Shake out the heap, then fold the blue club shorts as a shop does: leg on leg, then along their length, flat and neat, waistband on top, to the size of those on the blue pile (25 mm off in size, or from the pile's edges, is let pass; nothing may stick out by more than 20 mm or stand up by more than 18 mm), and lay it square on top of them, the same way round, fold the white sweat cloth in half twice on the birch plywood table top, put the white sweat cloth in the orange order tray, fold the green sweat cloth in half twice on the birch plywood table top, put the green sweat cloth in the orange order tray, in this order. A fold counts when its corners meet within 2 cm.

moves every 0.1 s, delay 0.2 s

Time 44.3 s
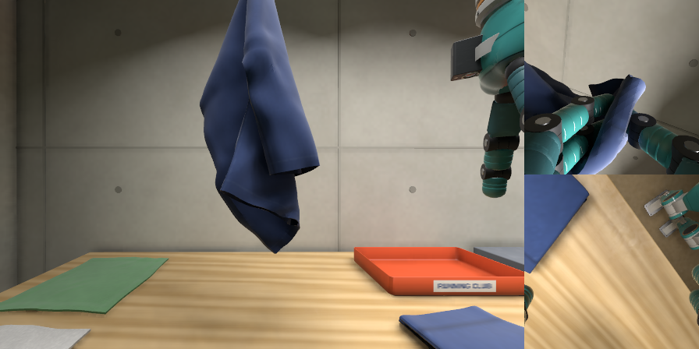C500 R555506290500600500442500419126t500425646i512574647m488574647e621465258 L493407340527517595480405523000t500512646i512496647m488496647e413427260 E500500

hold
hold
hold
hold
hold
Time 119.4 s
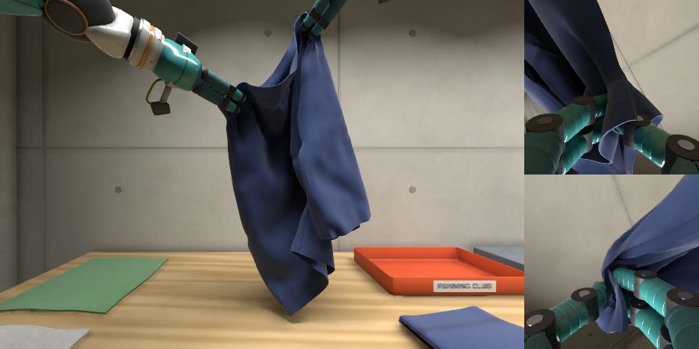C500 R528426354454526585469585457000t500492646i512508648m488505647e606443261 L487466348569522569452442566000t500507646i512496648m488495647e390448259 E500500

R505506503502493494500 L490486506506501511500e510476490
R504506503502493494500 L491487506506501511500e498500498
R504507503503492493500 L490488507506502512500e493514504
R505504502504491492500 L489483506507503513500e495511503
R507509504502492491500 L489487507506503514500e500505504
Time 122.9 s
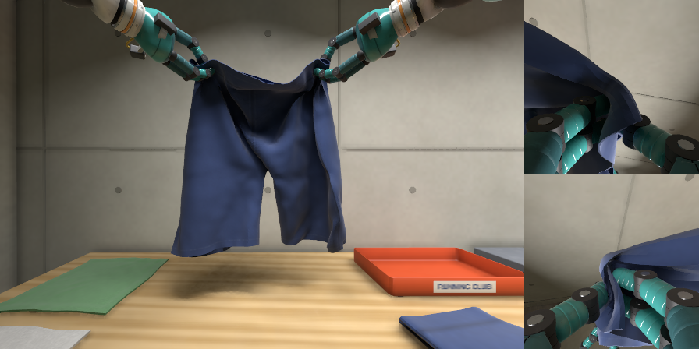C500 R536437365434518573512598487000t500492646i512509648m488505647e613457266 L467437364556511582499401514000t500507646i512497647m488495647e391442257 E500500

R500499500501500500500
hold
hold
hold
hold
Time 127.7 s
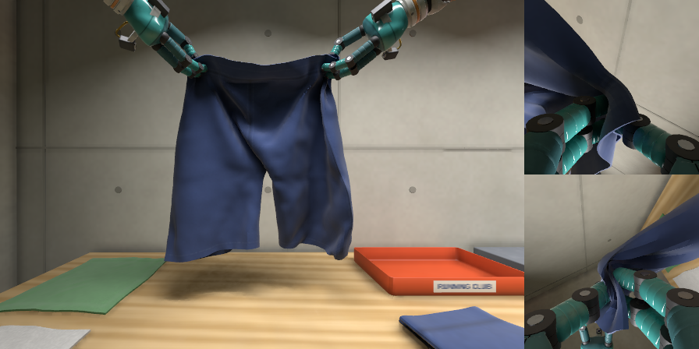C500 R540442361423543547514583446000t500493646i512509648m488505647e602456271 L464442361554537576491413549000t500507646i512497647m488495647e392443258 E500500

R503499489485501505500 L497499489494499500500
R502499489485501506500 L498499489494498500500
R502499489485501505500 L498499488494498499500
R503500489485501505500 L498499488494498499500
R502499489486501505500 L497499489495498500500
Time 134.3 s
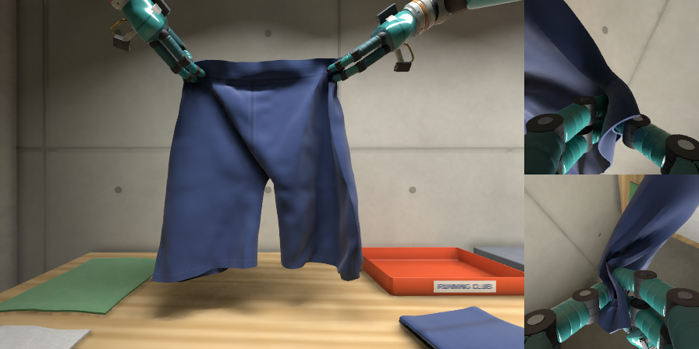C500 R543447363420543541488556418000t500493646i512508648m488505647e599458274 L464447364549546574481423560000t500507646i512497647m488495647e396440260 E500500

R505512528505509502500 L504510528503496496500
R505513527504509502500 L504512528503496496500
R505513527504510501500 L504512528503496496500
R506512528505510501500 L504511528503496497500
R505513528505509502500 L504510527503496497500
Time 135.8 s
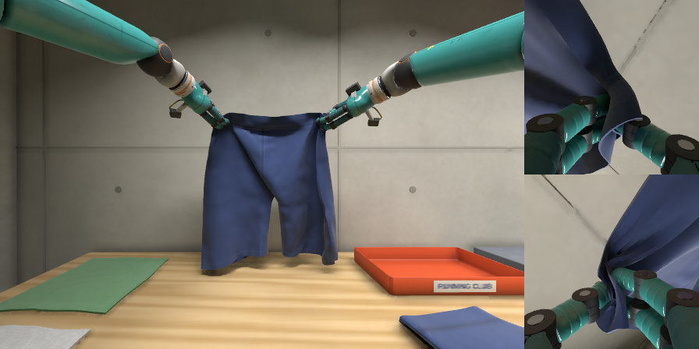C501 R547462401441526576455568442000t500493646i512508648m488505647e579465284 L469461402541532585460422549000t500507646i512497647m488495647e421455282 E500500

hold
hold
E500508
E500528
E500551
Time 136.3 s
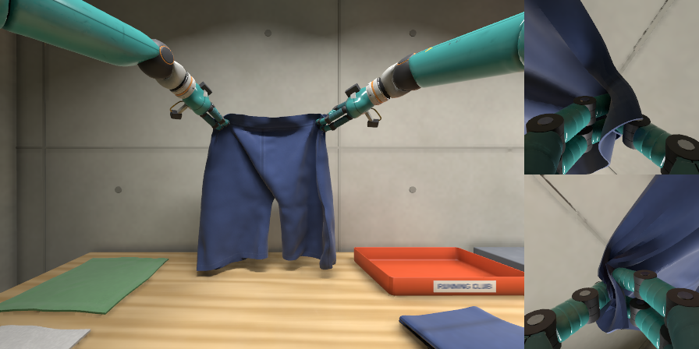C500 R548464401441526576455568442000t500493646i512508648m488505647e580467284 L471463402541532585459422548000t500507646i512497647m488495647e422457282 E500500

E500560
E500547
hold
hold
hold
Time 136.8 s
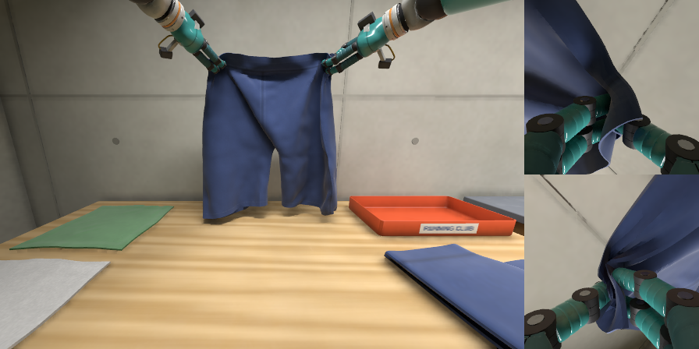C512 R548458405441526576455568442000t500493646i512508648m488505647e580462288 L470458405541532586459422548000t500507646i512497647m488495647e423452285 E500514

hold
hold
hold
hold
hold
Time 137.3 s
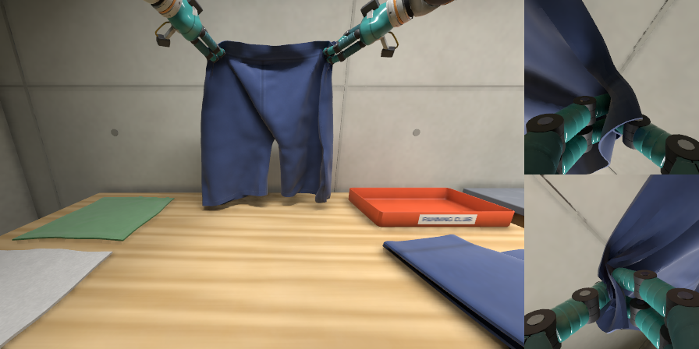C515 R548458404441526576455568442000t500493646i512508648m488505647e580461287 L470457405541532586459422548000t500507646i512497647m488495647e423451285 E500515

hold
hold
hold
hold
hold
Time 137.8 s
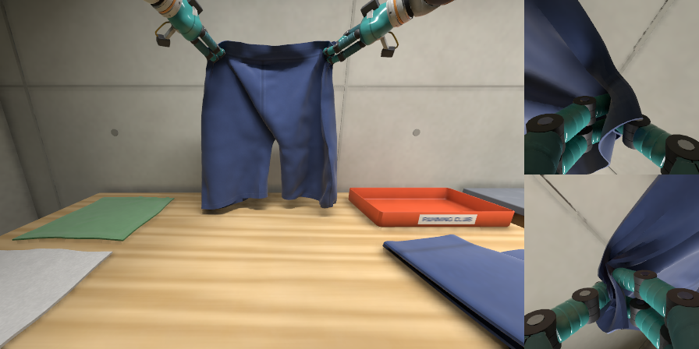C515 R548458404441526576455568442000t500493646i512508648m488505647e580461287 L470457405541532586459422548000t500507646i512497647m488495647e423451285 E500515

hold
hold
hold
hold
hold
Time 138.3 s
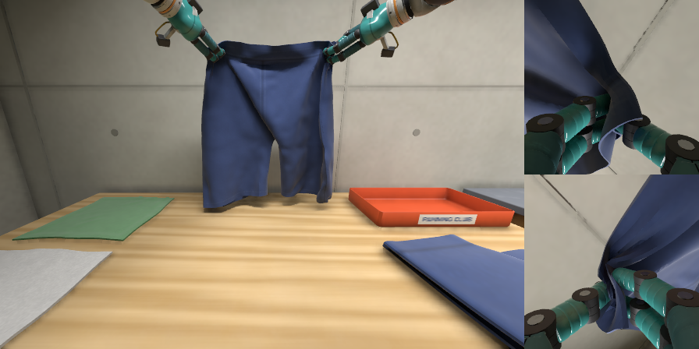C515 R548458404441526576455568442000t500493646i512508648m488505647e580461287 L470457405541532586459422548000t500507646i512497647m488495647e423451285 E500515

hold
hold
hold
hold
hold
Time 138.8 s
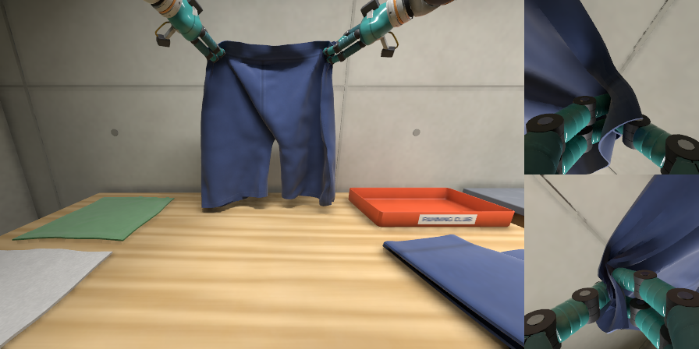C515 R548458404441526576455568442000t500493646i512508648m488505647e580461287 L470457405541532586459422548000t500507646i512497647m488495647e423451285 E500515

hold
hold
hold
hold
hold
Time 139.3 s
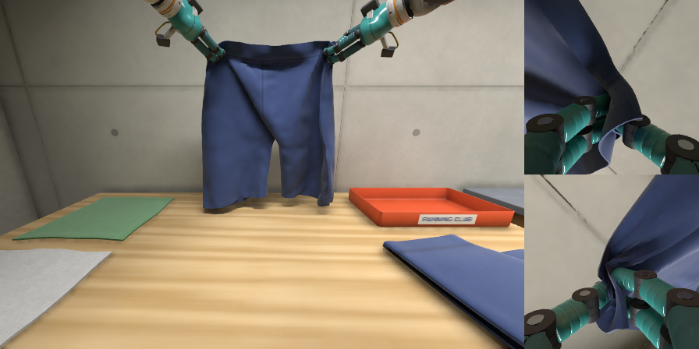C515 R548458404441526576455568442000t500493646i512508648m488505647e580461287 L470457405541532586459422548000t500507646i512497647m488495647e423451285 E500515

hold
hold
hold
hold
hold
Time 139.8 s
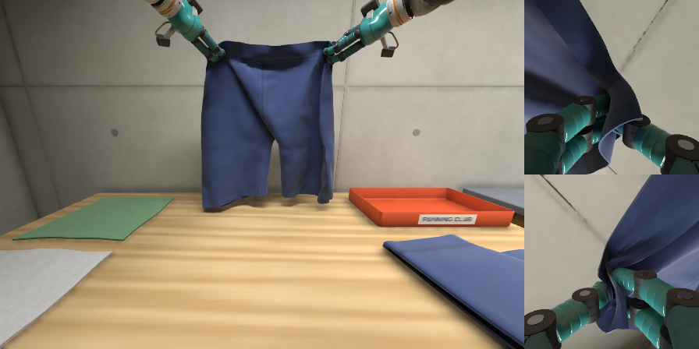C515 R548458404441526576455568442000t500493646i512508648m488505647e580461287 L470457405541532586459422548000t500507646i512497647m488495647e423451285 E500515

hold
hold
hold
hold
hold
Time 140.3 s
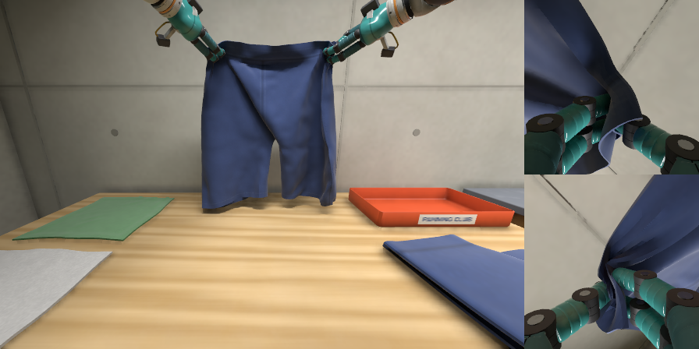C515 R548458404441526576455568442000t500493646i512508648m488505647e580461287 L470457405541532586459422548000t500507646i512497647m488495647e423451285 E500515

R502503499 L498502499
R501508499 L497506498
R501512498 L495511497
R499513497 L493513497
R498511496500500500500 L492511496
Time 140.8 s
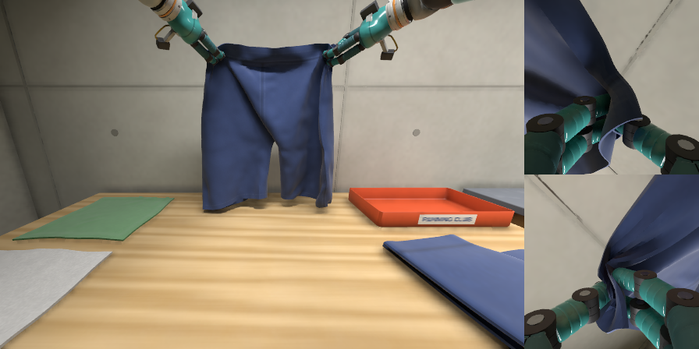C515 R547461404441526576455568442000t500493646i512508648m488505647e584464287 L469461404541532586459422548000t500507646i512497647m488495647e420452285 E500515

R497509495500498500500 L490508495500501500500
R495506494500497500500 L487505494500502500500
R492505495499497499500 L486505493500502500500
R489504494499496499500 L483503493500502500500e483501494
R487503493500496499500 L481503493500503500500
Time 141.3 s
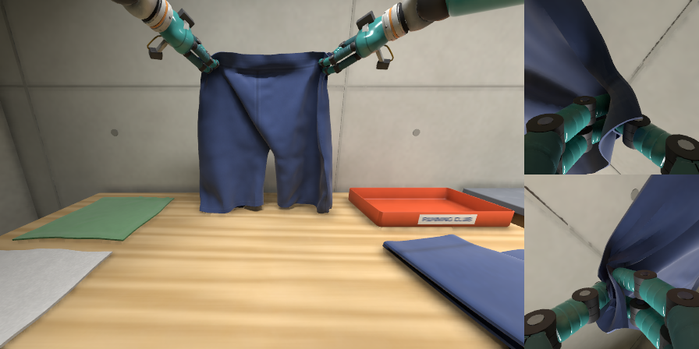C515 R543465401438527573459568439000t500493646i512508648m488505647e587467286 L465465402543532585461422549000t500507646i512497647m488495647e413454283 E500515

R485503493499496499500 L480502492
R483502493499497499500 L478501492500502500500
R483501493499497500500 L478500492500502500500
R485501493500497500500 L481500493499502500500
R488500494500498499500 L484499495
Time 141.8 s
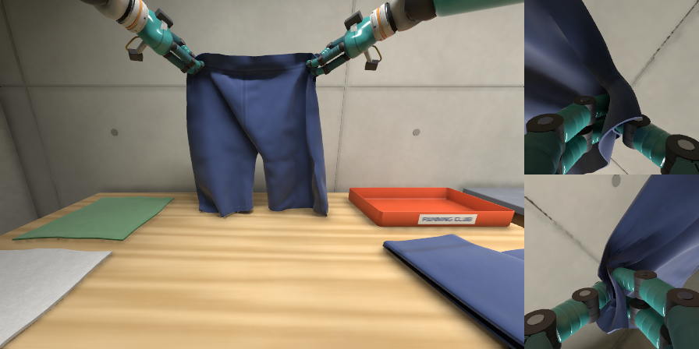C515 R534467398433530568464567435000t500493646i512508648m488505647e586468287 L455467398546533582463423552000t500507646i512497647m488495647e404457279 E500515

R492500495500499499500 L488499496500501500500
L493499497
R500500499500500500500
hold
R502499500
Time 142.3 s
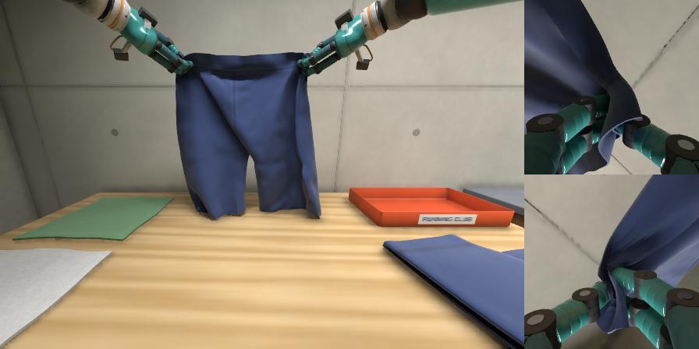C515 R529467396431531566467567434000t500493646i512508648m488505647e586467287 L451467396548534581464423553000t500507646i512497647m488495647e401458278 E500515

hold
hold
hold
hold
hold
hold
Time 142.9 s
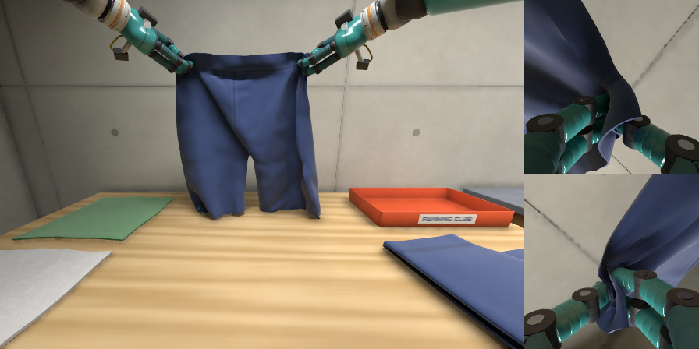C515 R529467396431531566467567434000t500493646i512508648m488505647e586467287 L451467396548534581464423553000t500507646i512497647m488495647e401458278 E500515

hold
hold
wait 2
R503502495500498499500 L499501496500500500500
R503505490500496498500 L499504491499501501500
R504508485501494497500 L500507485498502502500
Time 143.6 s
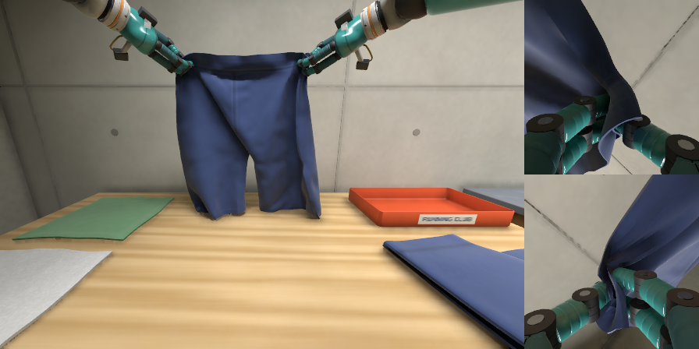C515 R529467395431531565468567433000t500493646i512508648m488505647e587468286 L451467395548534581465423553000t500507646i512497647m488495647e400458277 E500515

R504510482501493496500e517503493 L500509481497502502500e487492489
R505512479500491495500e517502493 L500510478497503502500
R505512477500490495500 L501510477497503503500
R505514477500490495500 L501514477496503503500
R505513477501490495500 L501511476496503503500
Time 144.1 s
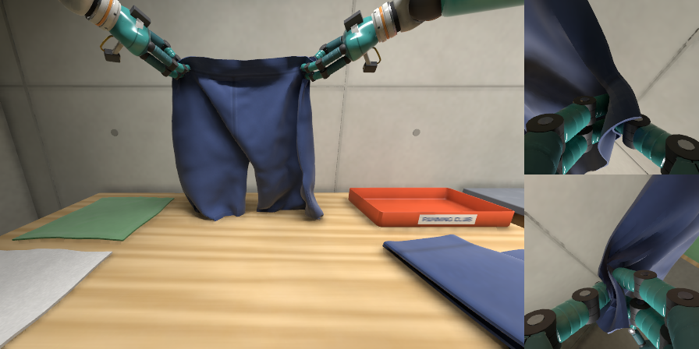C515 R531474384424537553485570430000t500493646i512508648m488505647e594470283 L452474384550541576471425559000t500507646i512497647m488495647e394455272 E500515

R505512477501489494500 L500511476496503503500
R504513477500489494500 L500512476496504502500
R504512477500490495500 L500513476496504502500e489496488
R504513476500490495500 L500513477496503503500
R504513476500489494500 L501511476496503503500
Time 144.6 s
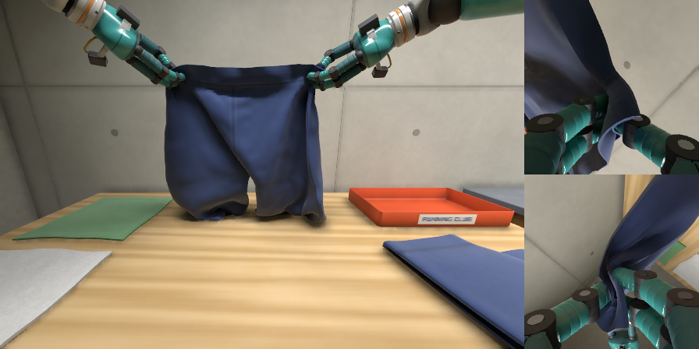C515 R532480373419543540503571429000t500493645i512509648m488505647e601472280 L452480373552548571478428566000t500507646i512497647m488495647e387454266 E500515

R504513477500489494500 L502511476496503503500
R503512479500491495500 L501511478496503503500
R503510481500492496500 L500510481497503502500
R502508485500493497500 L500508486498502501500
R502506490500495497500 L500505490498502501500
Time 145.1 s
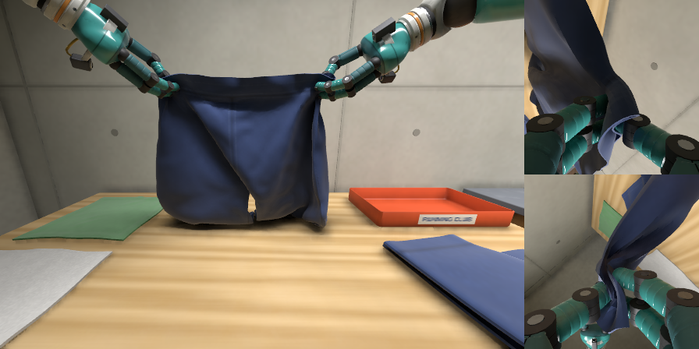C515 R533486362418551526522570432000t500493645i512509648m488505647e605474278 L453486361553555564485431571000t500507646i512497647m488495647e383453260 E500515

R502503494 L500502494
hold
hold
hold
hold
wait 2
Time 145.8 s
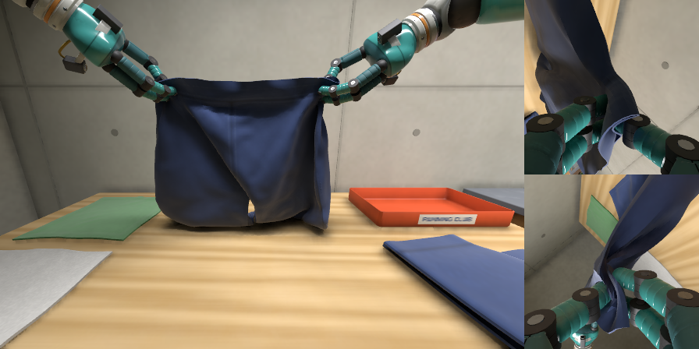C515 R533488359418553522526569433000t500493645i512509648m488505647e606474277 L453488359553557562487433573000t500507646i512497647m488495647e382453259 E500515

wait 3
R501504495501499499500 L500504495
R501509489501498498500 L500508489499500501500
R502513483501497497500 L500513483498501502500
R502516479502496496500 L500516480497501503500
R501520476502495496500 L500520477497501503500e494497490
R501522475502495496500 L501521475497502503500e494496489
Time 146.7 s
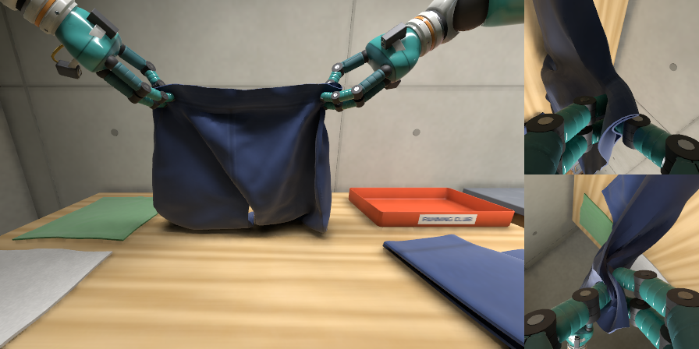C515 R533493353419556520532570436000t500493645i512509648m488505647e610476274 L454493353552560560489434575000t500507646i512497647m488495647e380453257 E500515

R501524474502494495500 L501522474497502503500
R501524473501494495500 L501523474496502503500
R500524473501494495500 L500524474496502503500
R501523473502495495500 L500523474497502503500
R501523474502495495500 L500522475497501503500
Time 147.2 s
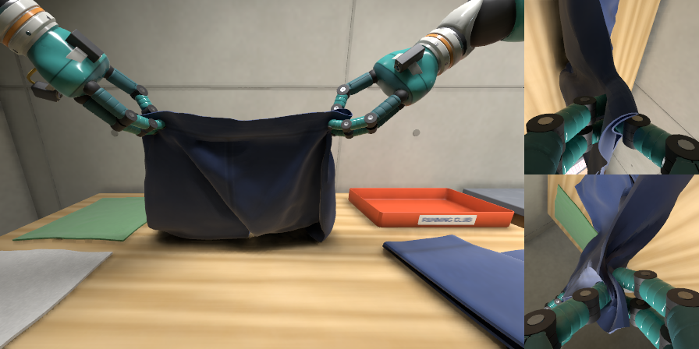C515 R533506339423562514544568442000t500493645i512509648m488505647e617479268 L454506339551567555495439579000t500507646i512497647m488495647e377453252 E500515

R501523474502494495500 L500522475496501503500
R501523475502494495500 L500523476496502503500
R501523475502494495500 L500523476497502503500
R501524475501495495500 L500523476497502503500
R501525475501495495500t500530480 L500523476497502503500
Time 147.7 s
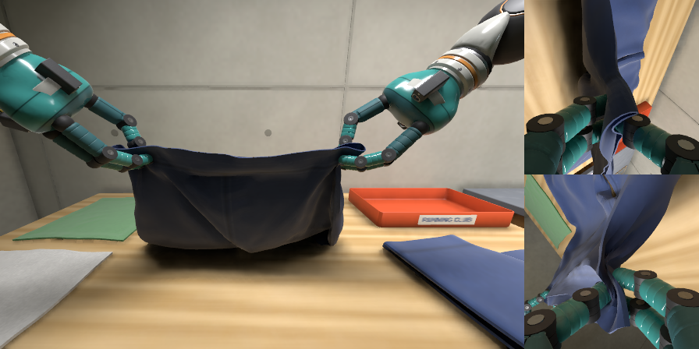C515 R533518326427568509555566449000t500493645i512509648m488505647e623481262 L454519326548572550501443582000t500507646i512497647m488495647e374455248 E500515

R500524475502496496500 L499523476496501503500e498501497
R501525475502497496500e509500490 L499524476496501503500
R501525475501497496500e508500490 L500524476497502504500
R501524475501497497500e507501490 L501525476497502504500
R501524474502497497500 L501525477497501503500
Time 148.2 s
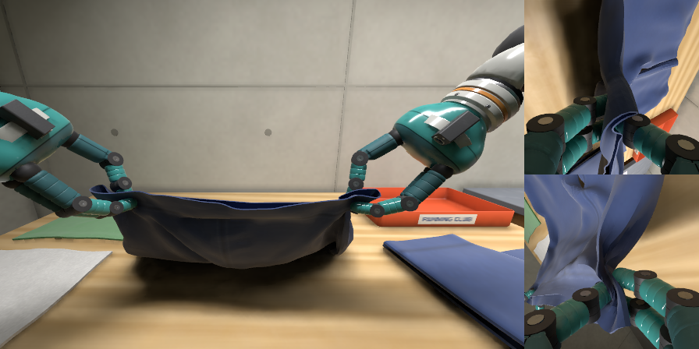C515 R534531313432573507563563455000t500493645i512509648m488505647e627482257 L454531313545578544507448585000t500507646i512497647m488495647e372457247 E500515

R500526474502497496500 L500526477496501503500
R500525475502498496500 L500525478497502504500
R501525475501498497500 L500525477497502504500
R501525475501497497500 L500525477497501504500
R501525476501497496500 L500525477497501503500
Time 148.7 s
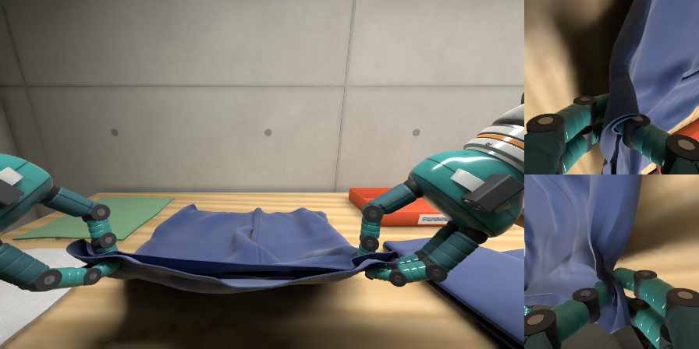C515 R534545301436577507569561460000t500493645i512509648m488505647e629484253 L455545301542583538512454588000t500507646i512497647m488495647e372462248 E500515

R501525476502497496500 L500525478497502503500
R500525476502497497500 L500525478497502504500
R501523478501498497500 L500522480497501504500
R501520481501498497500 L500519483497501503500
R500515484 L499515487498501502500
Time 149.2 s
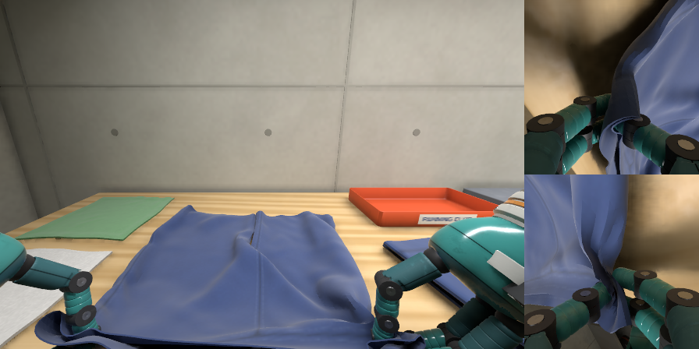C515 R534558289441580506574557465000t500493645i512509648m488505647e630488250 L455558289537587533517459589000t500507646i512497647m488495647e372469250 E500515

R500510489500499499500 L499511491
R501505493500499499500 L499506495499500501500
R501502496
hold
hold
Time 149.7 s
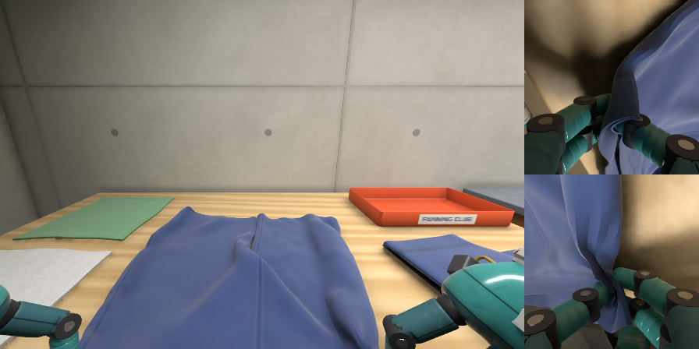C515 R534563285442581506576556467000t500493645i512509648m488505647e631491250 L455563285536588530519461590000t500507646i512497647m488495647e372472251 E500515

hold
E500504
E500521
E500548
E500570
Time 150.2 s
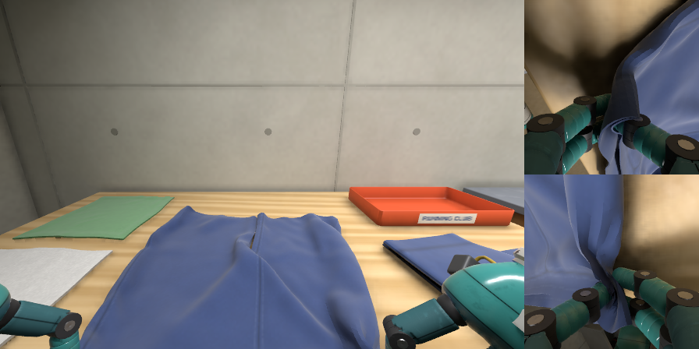C515 R534563285442581506576556467000t500493645i512509648m488505647e631491250 L455563285536588530519461590000t500507646i512497647m488495647e372472251 E500516

E500574
E500555
hold
hold
hold
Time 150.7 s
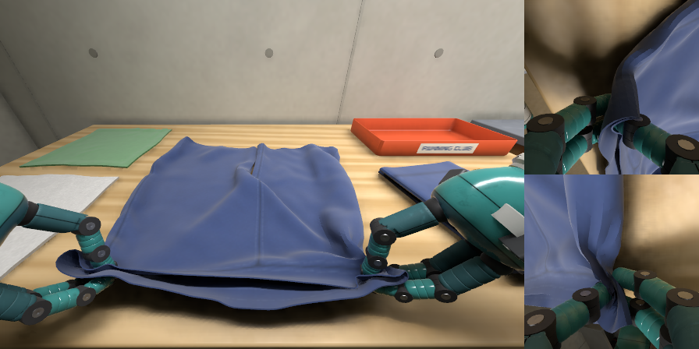C532 R533551281442581507576556466000t500493645i512509648m488505647e629478245 L454551282536588530520461590000t500507646i512497647m488495647e371460248 E500535

hold
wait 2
R500503497 L499503499
R500506496 L498506498
R501507495 L498507498
R501507495 L499507499
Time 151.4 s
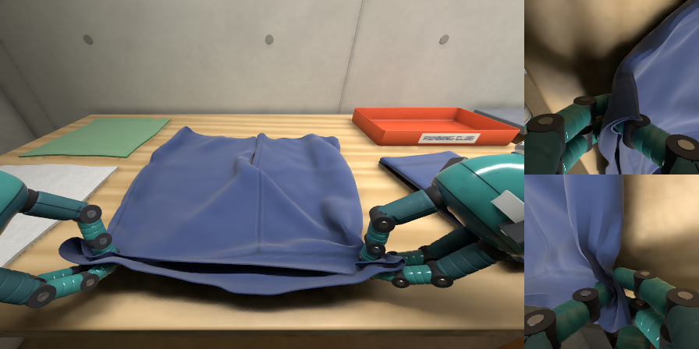C535 R533551281442581507576556466000t500493645i512509648m488505647e629478245 L454550282536588530520461590000t500507646i512497647m488495647e371460249 E500535

R500507495 L499507498
R500507495 L499507498
hold
L499502500
hold
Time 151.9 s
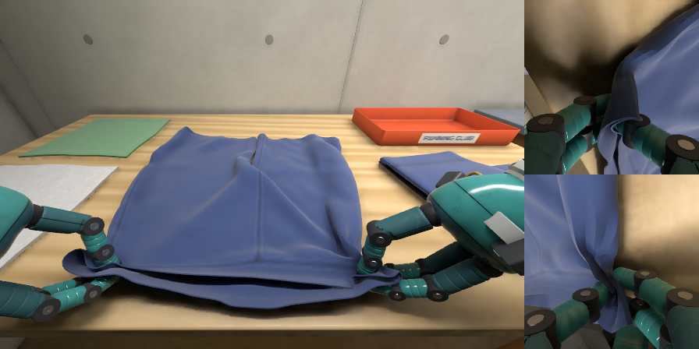C535 R533554280442582507576556466000t500493645i512509648m488505647e629480245 L454554281536588530520461590000t500507646i512497647m488495647e371463249 E500535

hold
R501500498t500529481i500473485
R502500498t500518489i500484491m500487492
R503499498t500493498i500507497m500510498
R504498497t500475500i500522498m500526499
R504498497t500472501i500525499m500529500
R503497498t500477501i500521501
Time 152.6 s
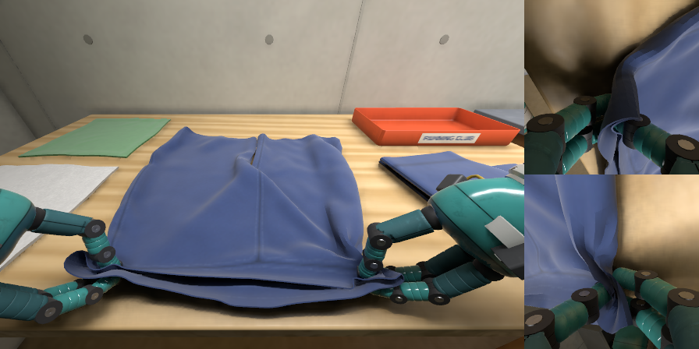C535 R533554280442582507576556466004t500489644i512511646m488508646e630480244 L454554281536588530520461590000t500507646i512497647m488495647e371463249 E500535

R502498499t500491500i500509500m500509500
R501498499t500499500i500502500
hold
hold
hold
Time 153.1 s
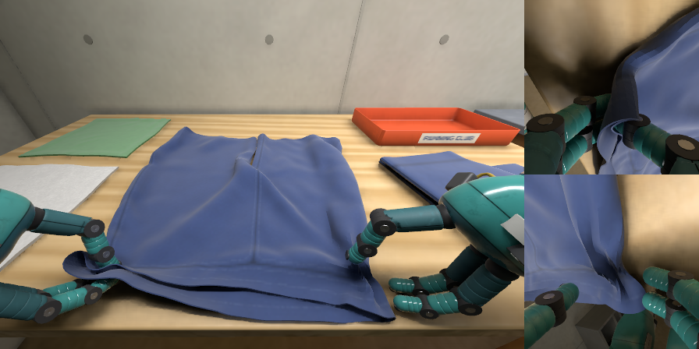C535 R535553279443582506576556466052t500465646i512534646m488533646e630478243 L454554281536588530520461590000t500507646i512497647m488495647e371463249 E500535

R510498500
R522496500
R532493500
R536491500499501500500
R530488501498505499500
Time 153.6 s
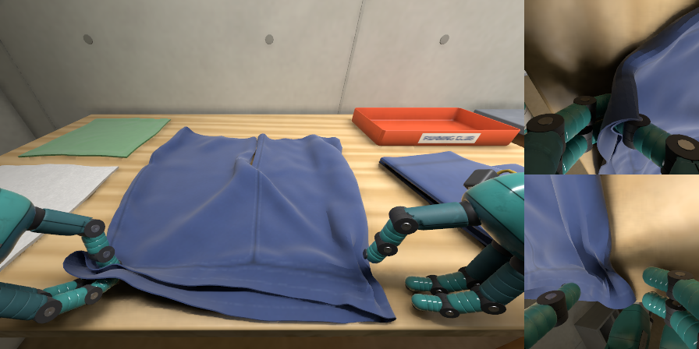C535 R545551279443582506576556466051t500466646i512533646m488533646e634473238 L454554281536588530520461590000t500507646i512497647m488495647e371463249 E500535

R521486501496510498500
R515485500495514498500
R512485501494516497500
R510485502493517497500
R509485503493517497500
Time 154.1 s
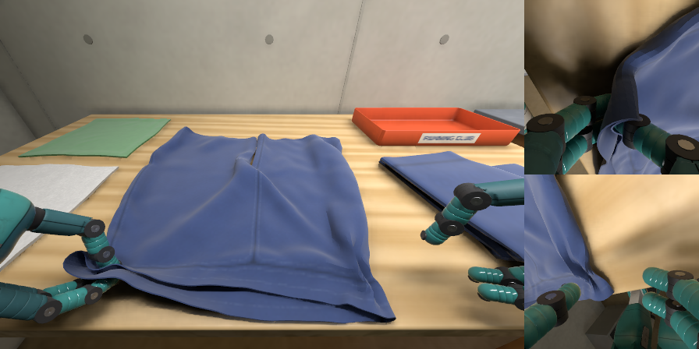C535 R555544279447584511569550448051t500466646i512533646m488533646e637462229 L454554281536588530520461590000t500507646i512497647m488495647e371463249 E500535

R509484503494517497500
R508484503494517497500
R506483504494517497500
R505483504493518497500
R505483504493518497500e498489500
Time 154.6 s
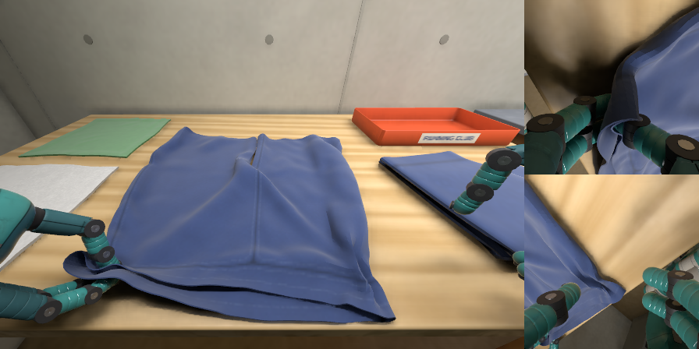C535 R560535281456588517550539423051t500466646i512533646m488533646e637455226 L454554281536588530520461590000t500507646i512497647m488495647e371463249 E500535

R504483505493517498500e498490502
R502482505494517498500
R501484504493518497500 L500501499499500500500
R501480506494518497500
R500483506494517497500
